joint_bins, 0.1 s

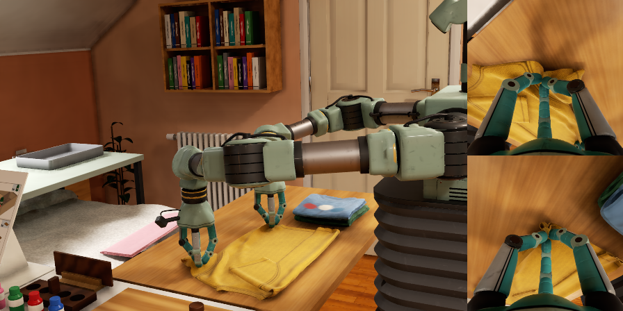R joints 88 22 -100 76 -118 94 25, 581 -128 25, 0 -1 -100, -100 0 0, 4, tips 0 -4 144, 10 9 147, -10 9 147. L joints 88 27 -101 67 -116 94 11, 615 209 31, 0 0 -100, 100 0 0, 3, tips 0 2 142, 11 -8 147, -11 -8 147. Torso joints 316. Base. Camera -105 1273 558, 48 -85 -21, -87 -49 -5

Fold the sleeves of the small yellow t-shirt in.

129 128 128 129 128 129 128 2 128 128 128 128 128 128 128 128 128 129 129 128 129 128 129 128 2 128 128 128 128 128 128 128 128 128 128 128 128 128
